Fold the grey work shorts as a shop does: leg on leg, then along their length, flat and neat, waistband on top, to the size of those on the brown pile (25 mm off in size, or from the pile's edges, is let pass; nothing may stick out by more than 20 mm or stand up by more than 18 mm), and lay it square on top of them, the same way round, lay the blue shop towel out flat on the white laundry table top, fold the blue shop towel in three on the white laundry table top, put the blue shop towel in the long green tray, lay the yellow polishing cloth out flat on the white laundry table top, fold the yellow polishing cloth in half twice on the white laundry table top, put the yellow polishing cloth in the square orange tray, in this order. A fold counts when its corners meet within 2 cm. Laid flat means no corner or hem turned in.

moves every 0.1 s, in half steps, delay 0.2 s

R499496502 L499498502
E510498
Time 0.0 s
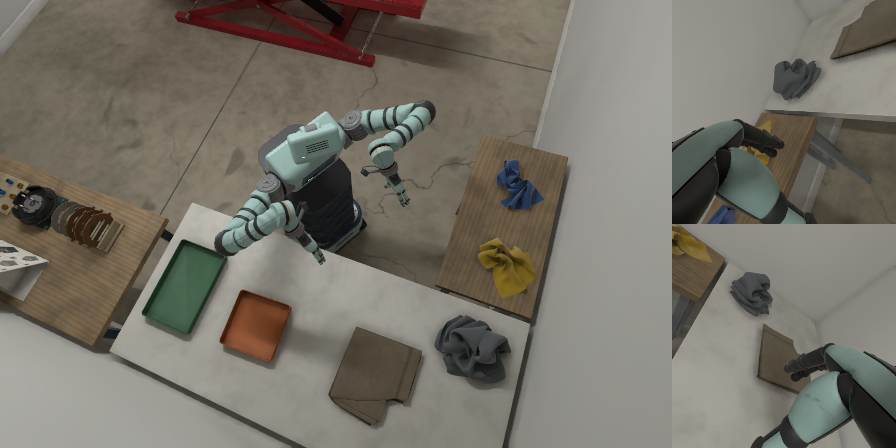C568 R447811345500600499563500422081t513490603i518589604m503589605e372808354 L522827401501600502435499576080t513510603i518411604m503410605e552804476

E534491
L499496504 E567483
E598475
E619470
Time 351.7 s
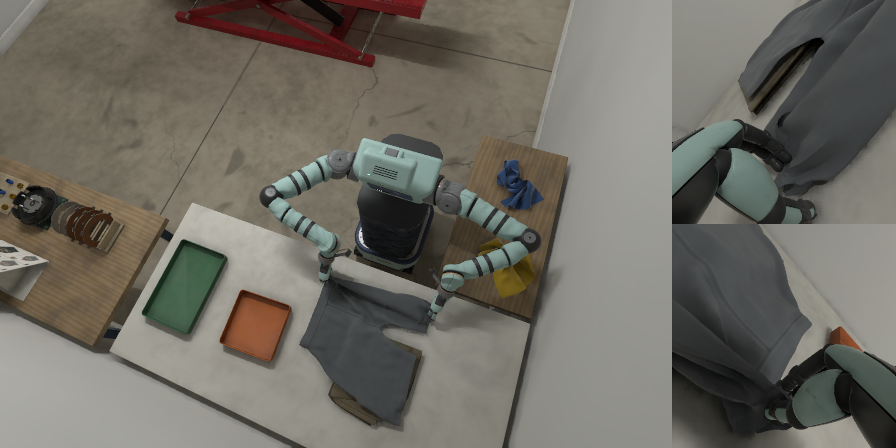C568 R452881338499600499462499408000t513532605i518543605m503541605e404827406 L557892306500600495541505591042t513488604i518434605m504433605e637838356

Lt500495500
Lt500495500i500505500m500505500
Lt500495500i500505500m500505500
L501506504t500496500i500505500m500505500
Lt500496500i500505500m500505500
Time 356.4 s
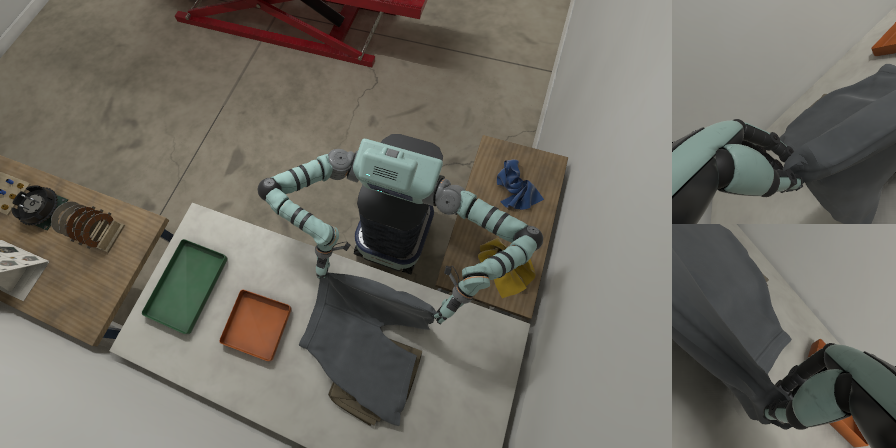C568 R452860338499600500462499408000t513532605i518543605m503541605e405817409 L553838294479598494550516585000t514462605i523449604m504450606e634826354

R496488495 L492472479498502505500
L495484491
R499494503 L498492501
hold
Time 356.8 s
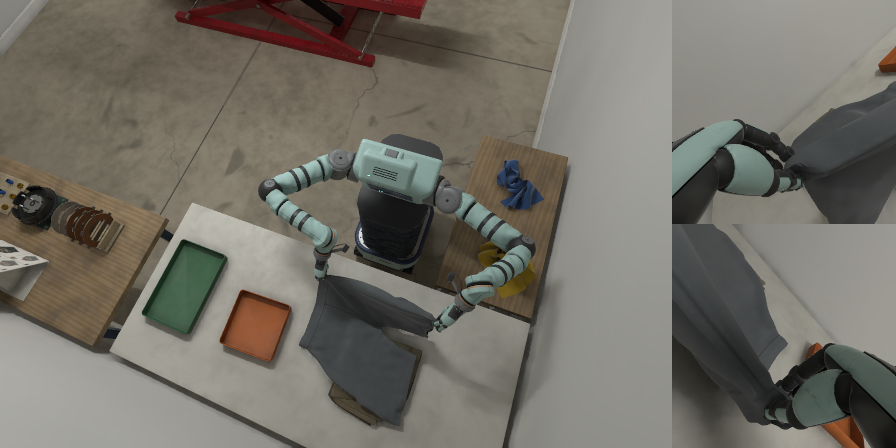C568 R451857336499600500462499408000t513532605i518543605m503541605e406816408 L551831287474596495552519584000t514462605i523449604m504450606e628830347

hold
hold
hold
hold
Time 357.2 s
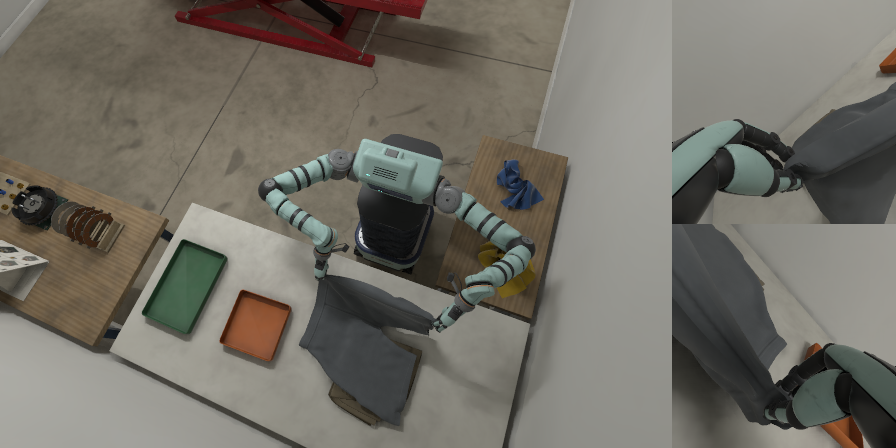C568 R451857336499600499462499408000t513532605i518543605m503541605e406816408 L551831287474596494551519584000t514462605i523449604m504450606e628830346

R497498503
hold
R499498503
hold
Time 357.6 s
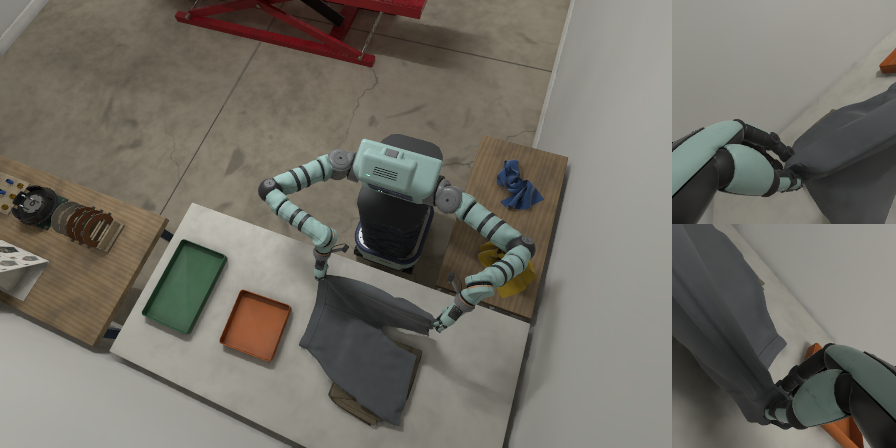C568 R451857336499600499462499408000t513532605i518543605m503541605e406816408 L551831287474596494551519584000t514462605i523449604m504450606e628830346

hold
hold
hold
hold
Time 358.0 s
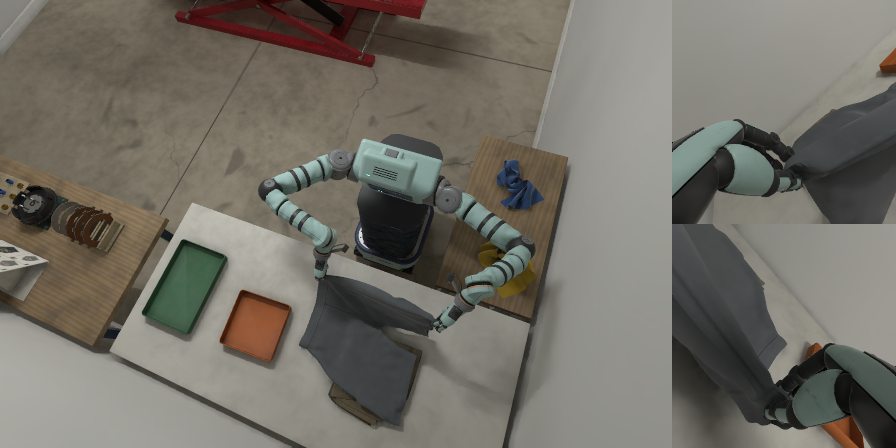C568 R451857336499600499462499408000t513532605i518543605m503541605e406816408 L551831287474596494551519584000t514462605i523449604m504450606e628830346

hold
hold
hold
B506500500
